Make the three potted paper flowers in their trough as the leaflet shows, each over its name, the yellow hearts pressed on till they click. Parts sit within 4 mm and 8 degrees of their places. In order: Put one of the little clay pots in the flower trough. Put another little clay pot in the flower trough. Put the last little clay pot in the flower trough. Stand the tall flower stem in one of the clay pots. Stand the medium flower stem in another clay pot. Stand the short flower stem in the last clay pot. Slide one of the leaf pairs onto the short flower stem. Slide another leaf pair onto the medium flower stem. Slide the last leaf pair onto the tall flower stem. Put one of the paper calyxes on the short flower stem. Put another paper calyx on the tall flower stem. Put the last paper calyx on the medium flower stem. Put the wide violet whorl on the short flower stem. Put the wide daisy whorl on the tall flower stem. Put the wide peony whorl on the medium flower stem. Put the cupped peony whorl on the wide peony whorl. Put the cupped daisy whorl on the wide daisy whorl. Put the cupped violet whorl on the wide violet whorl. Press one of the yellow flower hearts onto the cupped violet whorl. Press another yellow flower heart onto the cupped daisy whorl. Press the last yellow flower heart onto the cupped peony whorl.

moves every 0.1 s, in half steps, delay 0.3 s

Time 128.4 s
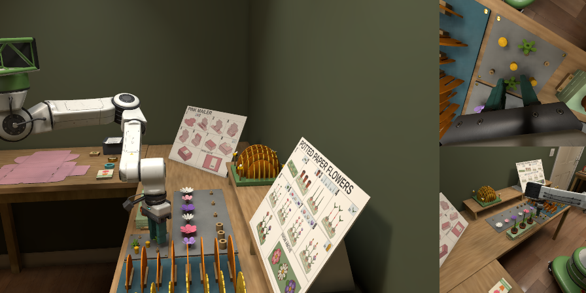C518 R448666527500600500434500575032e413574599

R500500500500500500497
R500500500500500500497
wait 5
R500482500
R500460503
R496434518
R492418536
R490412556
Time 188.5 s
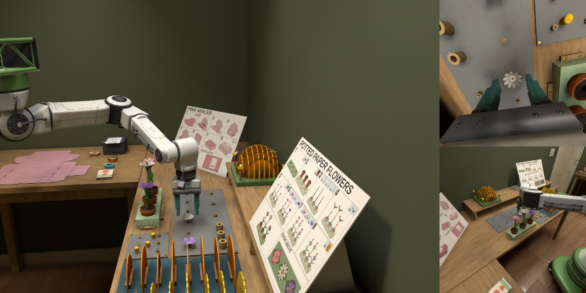C518 R469660562500600500400500491054e403578612

R500522500
R500508500
hold
hold
hold
R500498500500500500497
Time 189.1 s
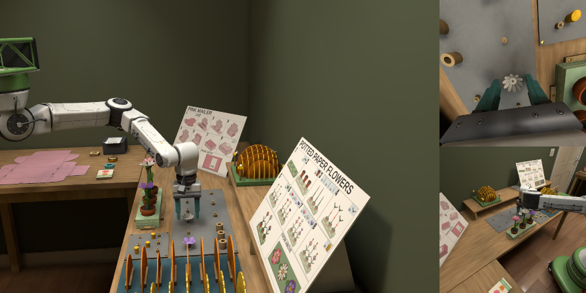C518 R469664562500600500400500491050e403580611

hold
hold
hold
hold
hold
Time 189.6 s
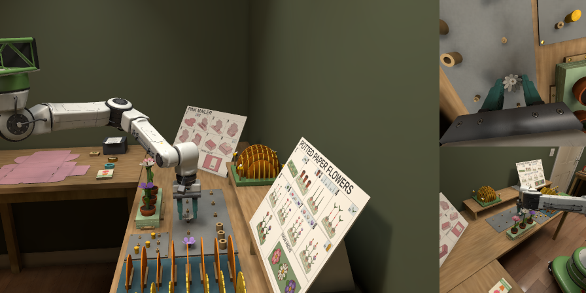C518 R469664562500600500400500491039e403580611

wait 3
R500482500
R498462501
R495430504
R489408508
R481394517
R469396529
R458400537
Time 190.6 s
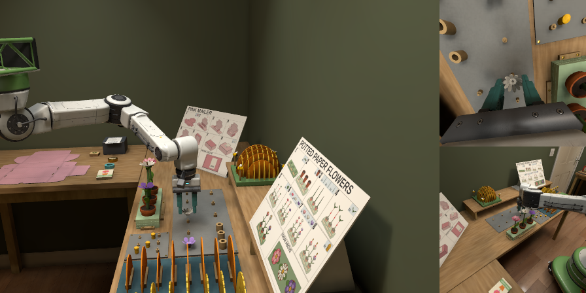C518 R469657563500600500400500491039e402575613

R451408545
R443416551
R438422557e424456545
R433428561
R430436563
